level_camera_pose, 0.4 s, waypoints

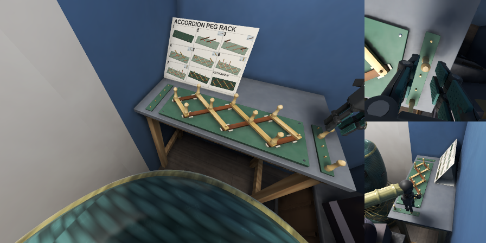R 541 362 281, 0 100 0, 91 0 -42, 32. Base. Camera 436, 0 77 64, 100 0 0
R635590320500600500591500458032 B500500500

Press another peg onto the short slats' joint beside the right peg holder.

R636596321
